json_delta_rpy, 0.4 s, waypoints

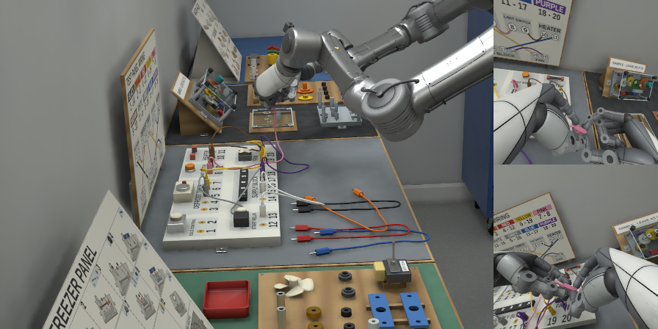R 642 -252 147, 25 76 -60, 95 -31 0, 0, tips 18 42 122, 19 63 124, 7 48 68, -11 46 60. L 650 -234 163, -21 -73 -65, -91 -9 39, 11, tips 15 -31 134, 16 -70 136, 7 -47 80, -11 -44 71. Base. Camera 665 1831 734, 3 -94 -34, -100 -2 -5

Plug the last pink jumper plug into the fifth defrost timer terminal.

{"right": {"position": {"x": 0.2, "y": 0.1, "z": -0.1}, "thumb": {"thumb_x": 1.0, "thumb_y": 10.4, "thumb_z": -4.7}, "index": {"index_x": 1.4, "index_y": -9.0, "index_z": -4.0}, "middle": {"middle_x": 0.0, "middle_y": 0.0, "middle_z": 0.4}, "ring": {"ring_x": 0.0, "ring_y": 0.0, "ring_z": 0.4}}, "left": {"position": {"x": 0.0, "y": -0.1, "z": 0.0}, "grip": 0.06, "thumb": {"thumb_x": 0.0, "thumb_y": -3.5, "thumb_z": 0.0}, "index": {"index_x": 0.0, "index_y": 4.7, "index_z": 0.0}, "middle": {"middle_x": 0.3, "middle_y": -0.4, "middle_z": 0.3}, "ring": {"ring_x": 0.0, "ring_y": 0.1, "ring_z": -0.4}}}
